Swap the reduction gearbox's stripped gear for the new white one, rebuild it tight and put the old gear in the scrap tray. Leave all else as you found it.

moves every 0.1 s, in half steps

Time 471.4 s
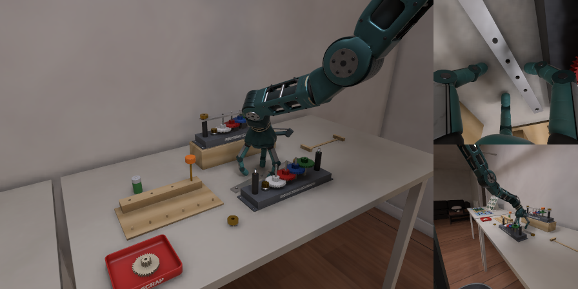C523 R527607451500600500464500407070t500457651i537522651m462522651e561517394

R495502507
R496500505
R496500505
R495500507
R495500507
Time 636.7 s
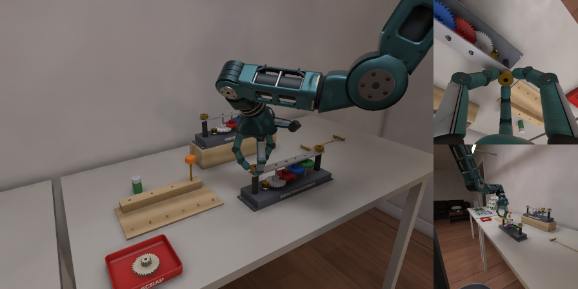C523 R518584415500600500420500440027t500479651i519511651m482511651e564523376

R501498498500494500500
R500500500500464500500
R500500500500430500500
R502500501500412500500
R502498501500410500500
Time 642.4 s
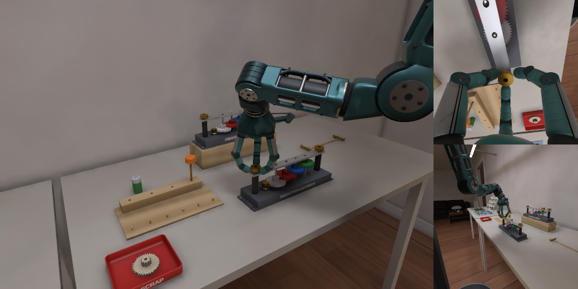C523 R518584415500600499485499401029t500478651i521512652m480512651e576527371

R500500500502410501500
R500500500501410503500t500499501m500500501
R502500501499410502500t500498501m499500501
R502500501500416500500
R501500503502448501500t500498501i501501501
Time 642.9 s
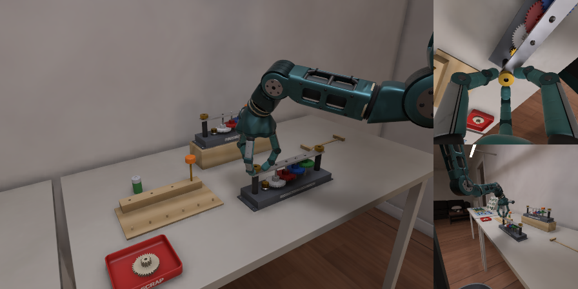C523 R518584415501600500563499422030t500477651i521512652m479512652e585528367

R499500502502482501500t500498501m499501501
R500500500t500498501
Rt500502500i498499500m501499500
Rt500505500i496498500m504498500
Ri496497500m504497500
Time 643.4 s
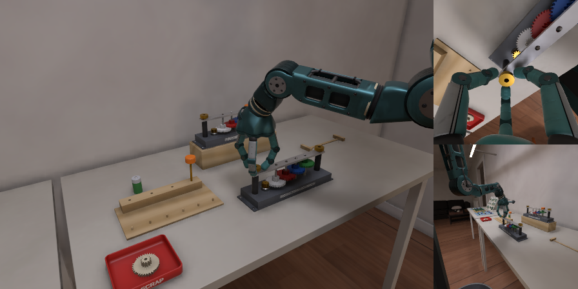C523 R518584415500600500569500427029t500478652i520512652m480512652e586529367

Rt500504500i496498500m504498500
Rt500503499i495497498m505497498
Rt500514493i481489489m519489489
R500500500500502500500t500523487i471483479m529483479
R500500500500522500500t500523487i471483479m529483479
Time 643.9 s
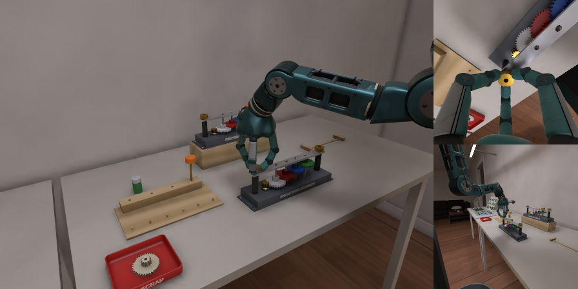C523 R518584415500600500567500426021t500482651i516509651m484509651e586529367

R500498500500544500500
R500498500500554500500t500524486i470483478m530483478
R500498500500556500500t500525485i469482477m531482477
R500498500500558500500
R500498500500556500500
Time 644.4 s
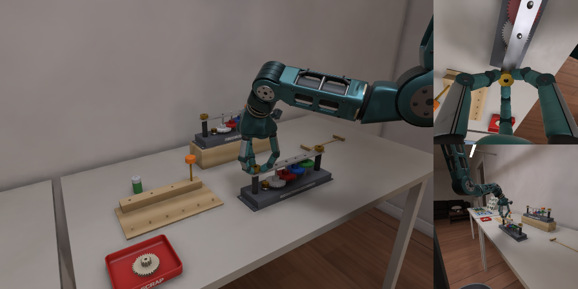C523 R518584415500600500522500402020t500482651i516509651m484509651e582528368

R500498500500556500500
R500498500500556500500t500525485
R500498500500556500500i469482476
R500498500500556500500m531482476
R500498500500556500500
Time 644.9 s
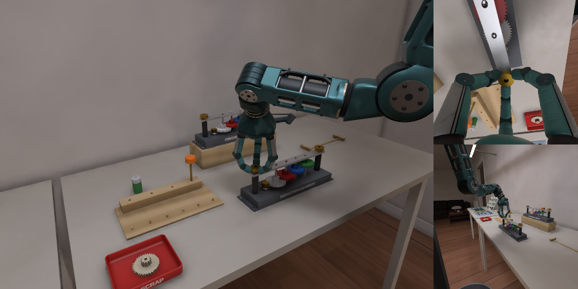C523 R518584415500600500470500405020t500483651i516509651m484509651e575527371

R501498498498556499500
R501498498498556499500
R501498498501556498500
R501498498501556498500t500527483i467480474m533481474
R501498498498552499500
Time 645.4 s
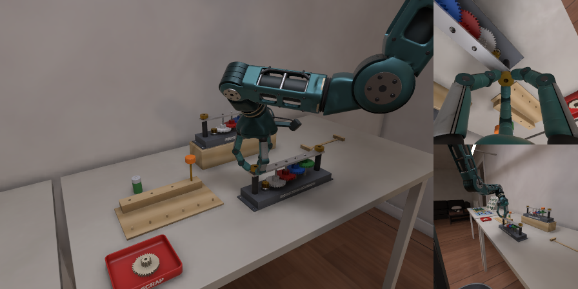C523 R518584415500600501426501433020t500482651i516509651m484509651e566524375

R500498500498532499500
R501498498500510500500t500528482i466480472m534480472
Ri465479471
hold
Rt500523487i472483480m528483480
Rt500508496i490494495m510494495
Rt500499500i501500500m499500500
Rt500499500
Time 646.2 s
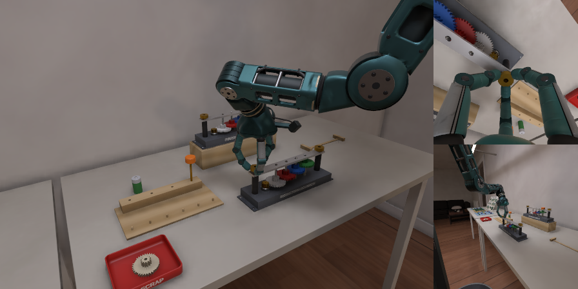C523 R518584415500600500420500440024t500480652i518510652m482510652e564523376

Rt500499500i501501500m499501500
Rt500499500i501501500m499501500
R500500500t500498499i502501499m498501499
Rt500498499
Ri501501500
Rt500498501i501501501m499501501
R500500500500494500500t500498501i502501501
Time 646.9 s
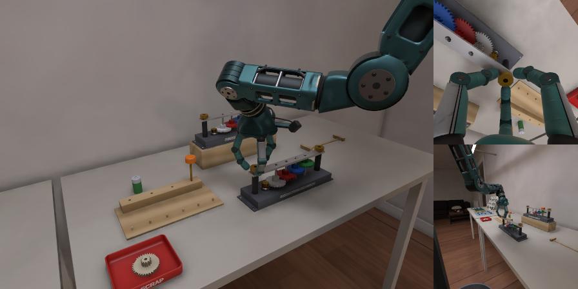C523 R518584415500600500420500439031t500477651i520512652m479512652e564523376

R500500500500464500500t500498501m499501501
R500500500500430500500t500498501
R500498500500412500500i501501501
R500498500500410500500m499501500
R502500501500410500500
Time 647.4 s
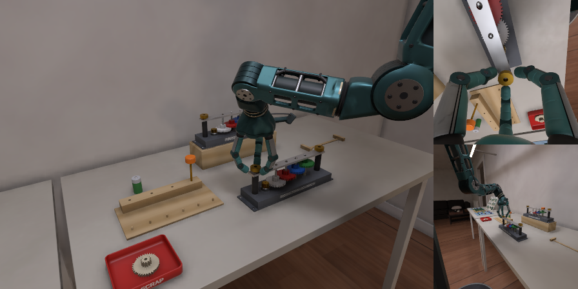C523 R518584415501600500477500403034t500475652i522513653m478513652e573526372

R502500501499410502500
R502500501501410503500
R500500500501412503500
R500500500500412500500
R500500500500416500500
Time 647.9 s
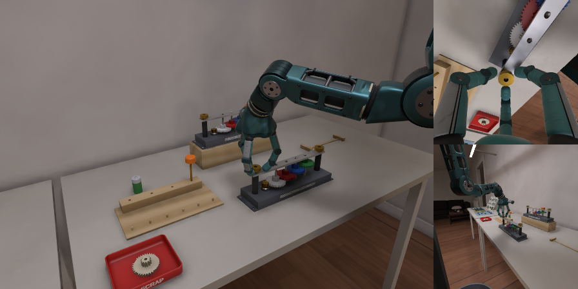C523 R518584415501600500557499418035t500475652i522513653m478513652e584528368

R499500502501446503500
R501500503
hold
Rt500503500i497498500m502499500
Rt500505500i495497500m504498500
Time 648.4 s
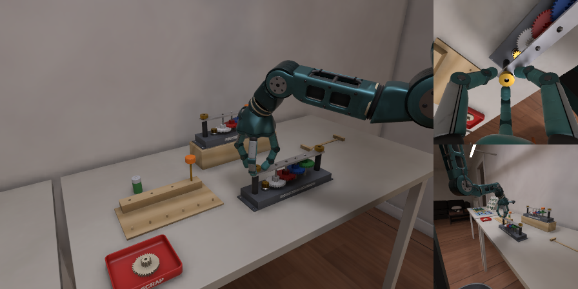C523 R518584415499600500569500428034t500475652i522513653m478513652e586529367

Rt500505500
Rt500505500i495497500m504498500
Ri499500499m504498500
Rt500503498i494497497m504498498
Rt500510495i485492492m513493493
Rt500515492i478487488m519489489
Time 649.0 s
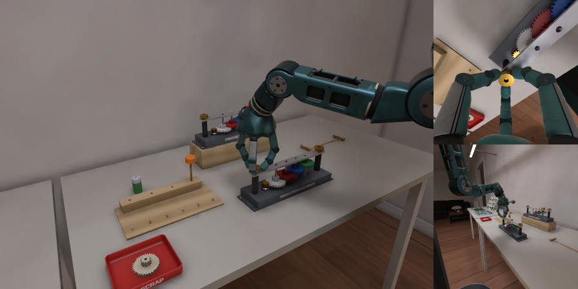C523 R518584415500600500569500427023t500482652i518510652m482510652e586529367

R500500500500504500500t500517491i476486485m522488487
R500498500500522500500t500519490i474485483m523487485
R498498499501544498500m523487485
R498498499501554498500i476486484
R500498500500556500500t500520489i474485483m524486484
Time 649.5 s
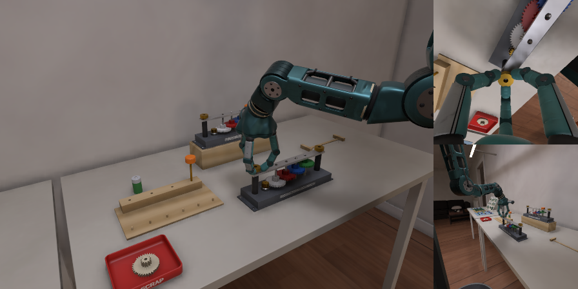C523 R519584415501600500547500412021t500482651i516509652m484509651e584528368

R500498500500556500500t500523487i471483479m527484481
R500498500500556500500t500522487i472484480m526485482
R500498500500558500500t500519490i476486484m522487486
R500498500500558500500
R500498500500556500500i476485484
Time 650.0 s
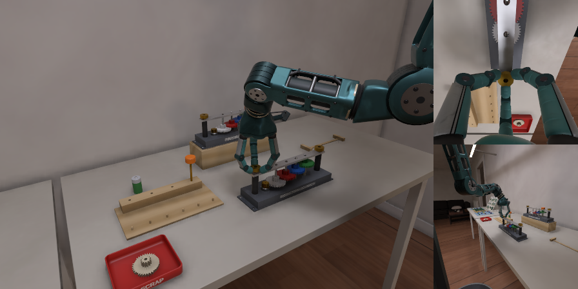C523 R519584415500600500495500400020t500482651i516509652m484509651e578527370

R500498500500556500500
R500498500500556500500
R500498500500556500500
R500498500498556499500
R500498500498556499500
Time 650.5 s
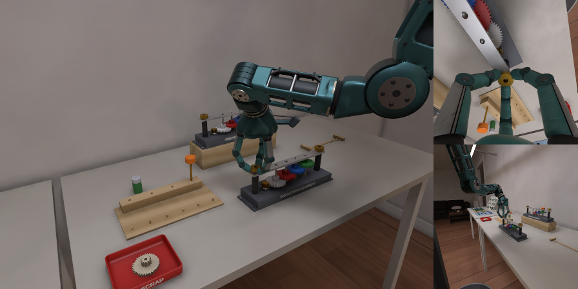C523 R519584415500600500446500416020t500482651i516509652m484509651e570525373

R498498499500556500500
R498498499500552500500
R500498500500532500500t500521489i475484483m524485484
Rt500524486i472482479m527484481
Rt500519490i476485485m522486486
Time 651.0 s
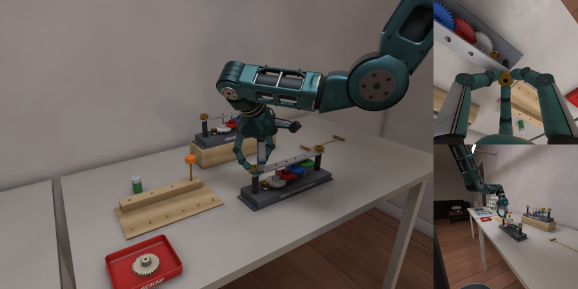C523 R519584415500600500420500440020t500482651i516509652m484509651e564523376

Ri477485485m522486486
Ri477485485m522486486
Ri477485485m522486486
R498498499i477485485m521486486
Ri477485485m521486486
Ri477485485m521486486
Ri477485485m521486486
Ri477485485m521486486
Rt500522488i474483482m524484483
Rt500512495i486491493m513492493
Rt500499500i499500500m500500501
Ri501500500m499500500
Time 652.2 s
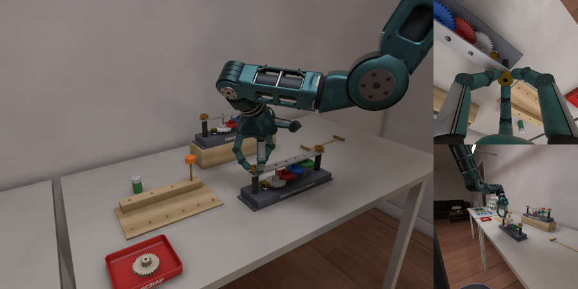C523 R518584415500600500420500440023t500480652i517510653m483510652e564523376

Rt500499500i501501500m499501500
Rt500499499i501501499m499501499
Rt500498499i502501499m498501499
Rt500498499i502501499m497502499
Rt500498500i502501500m499501500
R500500500498480499500i502501501m499501501
R500500500498444499500t500498501i502501501m499501502
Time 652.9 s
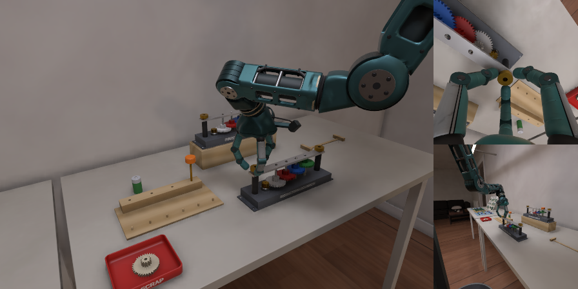C523 R518584415500600500421500439030t500477651i520512652m480512651e565523376

R503500499500418500500m498501501
R504500500502412501500
R502500501502410501500
R500500500500410500500t500499500
R500500500500410500500
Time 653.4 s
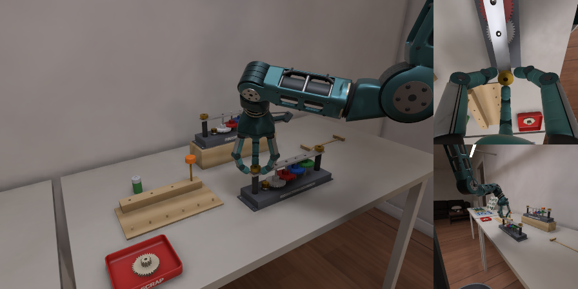C523 R518584415501600500494500400034t500475652i521512652m478513652e577527370

R500500500499412502500
R502500501499412502500
R502500501501410503500
R502498501502430501500
R501498503502466501500
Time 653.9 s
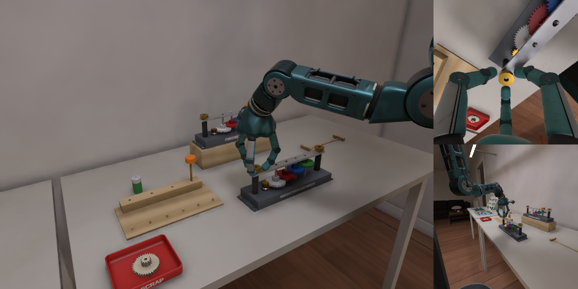C523 R518584415500600500566500425034t500474652i522512652m478513652e586529367

hold
hold
Rt500505500i496498500m504498500
hold
Rt500505500i496497500m504498500
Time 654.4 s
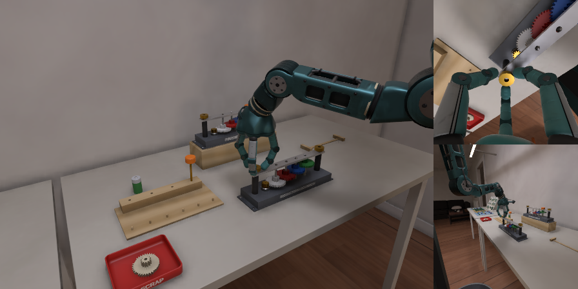C523 R518584415500600500569500428028t500478652i519511653m480511652e586529367

Rt500504500i499500500m504498500
Rt500504498i494496497m505497498
Rt500513493i481489489m518490490
Rt500520489i473484482m526485483
Ri473484482m526485483
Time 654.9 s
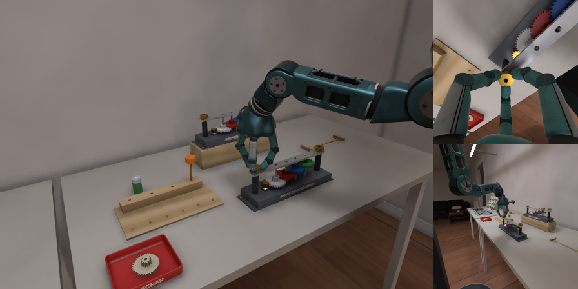C523 R519584415500600500569500427021t500482651i517510652m483510651e586529367

R498498499500512500500t500521488i471484480m528484480
R498498499500534500500
R498498499500550500500
R498498499500556500500t500524486i468482476m531482476
R498498499500558500500t500527483i465480471m535480471
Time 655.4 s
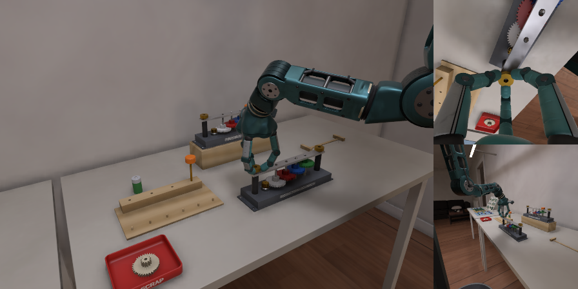C523 R519584415500600500538500407020t500483651i516509651m484509651e584528368

R498498499500558500500t500530480i462478466m538478466
R498498499500558500500i462478467m537478467
R497498497500556500500i462478467
R497498497500556500500i462478466m539478465
R496498498500558500500t500530480
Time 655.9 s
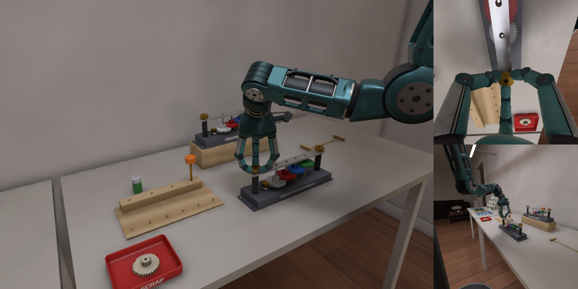C523 R519584415500600500486500401019t500483650i516509651m483510651e577527370

R496498498501558498500i461478465m539477464
R496498498501556498500
R496498498500556500500
R496498498500558500500
R496498498500558500500
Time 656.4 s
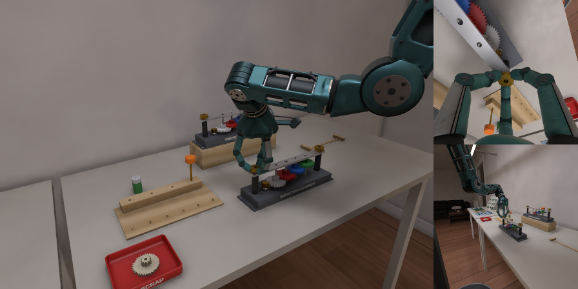C523 R519584415500600500438500422019t500483650i516509651m483510651e569525374

R496498498500558500500
R496498500500544500500
R496496500498522499500
hold
R496498500500500500500i462479466
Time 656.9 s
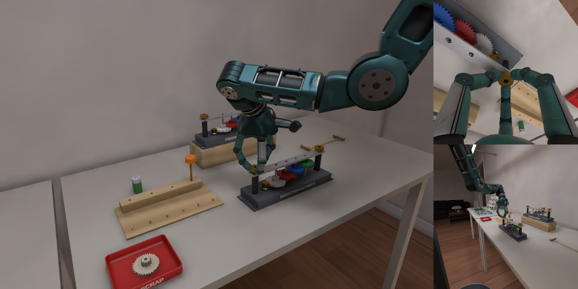C523 R519584415500600500420500440019t500483650i515509651m483510651e564523376

hold
hold
Rt500516491i478488486m523487485
Rt500501500i499500500m501500500
Rt500499500i501500500m499500500
Rt500499500i501500500
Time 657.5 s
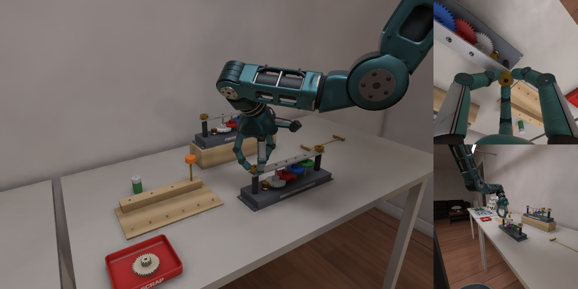C523 R519584415500600500420500440024t500481651i518510652m482510652e564523376

Rt500499499i500500499m499501499
Rt500499499i501501499m498501499
Rt500499499m498501500
hold
R500500500500480500500
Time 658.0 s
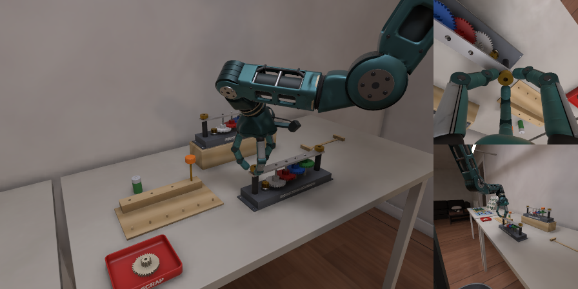C523 R518584415500600500421500439028t500478650i519511651m480511651e564523376

R501500498500444500500
R501498498500418500500
R503500499500410500500
R502500501500410500500t500502499
R502500501500410500500t500501500
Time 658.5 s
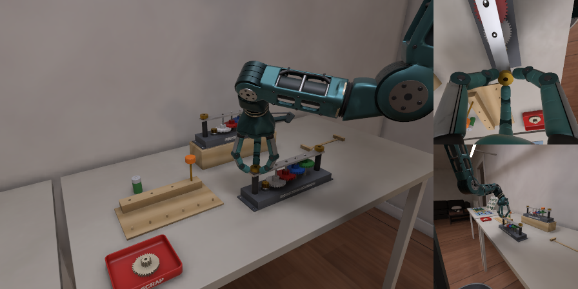C523 R518584415501600500486500401028t500479650i519511651m480512651e574527371

R500500500500410500500
R500500500501412503500
R500500500501410503500
R502500501500410500500
R501500503500432500500
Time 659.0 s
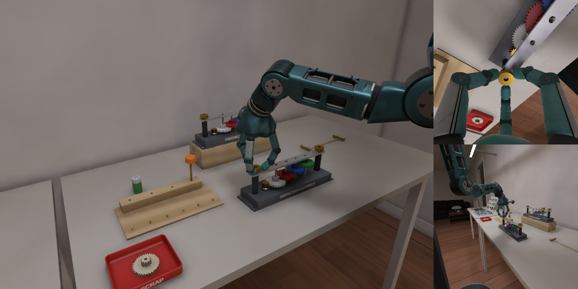C523 R518584415501600500563499422028t500479650i520511651m480512651e585528367

R501500503501466503500t500501500
hold
Rt500499501i501501501
Rt500500502i498499501m502499501
Rt500501502i498499501
R500500500t500503501i497498501m503498501
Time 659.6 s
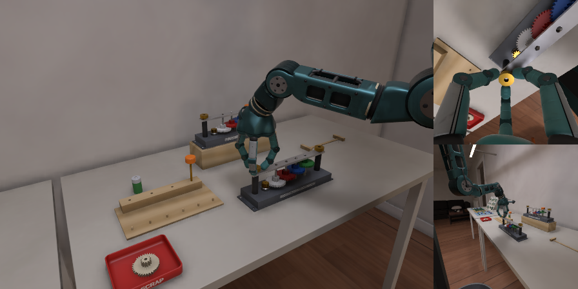C523 R518584415500600500569501428027t500479652i519511652m481511652e586529367

Rt500501500i499499500m501499500
Rt500512494i484491492m515491492
Rt500522487i472484480m527484481
R500500500500512500500t500523486i471483478m529484479
R501498498500536500500t500521488i473485481m527485481
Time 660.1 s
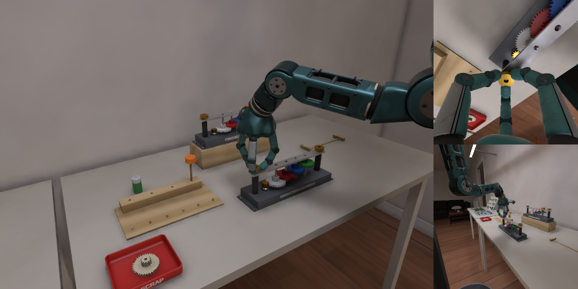C523 R518584415500600500564500423020t500483651i516509651m483510651e586529367

R499498497500550500500t500521488i473484481m528484480
R499498497500556500500t500524486i469482477m531482476
R499498497500558500500t500527483i466480472m535480471
R499498497500556500500t500530480i463479467m538478466
R499498497500556500500t500531479i462478466m539477465
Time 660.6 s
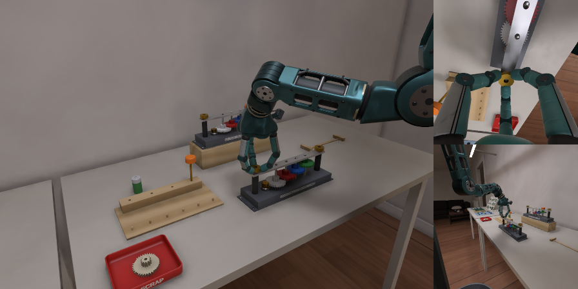C523 R519584415500600500517500402019t500483650i516509651m484509651e582528368

R497498497500558500500
R497498497501558498500m539477464
R497498497498556499500
R497498497498556499500i462478465
R496498498500558500500t500531479
